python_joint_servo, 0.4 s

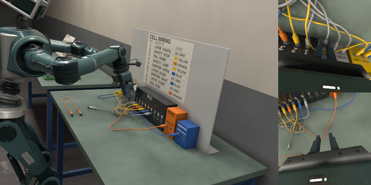R joints 104 81 -93 115 -94 84 35, 435 -381 202, 31 -1 -95, -1 -100 0, 28. L joints 89 -15 -113 36 94 -65 -126, 611 -79 60, 30 0 -95, 0 100 0, 14. Torso joints 412. Base. Camera -94 -1411 572, 48 83 -29, 88 -47 11
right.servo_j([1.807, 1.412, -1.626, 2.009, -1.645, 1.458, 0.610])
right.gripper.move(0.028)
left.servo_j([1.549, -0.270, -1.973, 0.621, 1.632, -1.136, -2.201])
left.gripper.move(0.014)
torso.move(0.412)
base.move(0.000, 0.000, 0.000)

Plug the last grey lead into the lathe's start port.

right.servo_j([1.804, 1.407, -1.627, 2.000, -1.644, 1.455, 0.607])
left.servo_j([1.525, -0.300, -1.966, 0.530, 1.631, -1.126, -2.258])
left.gripper.move(0.000)
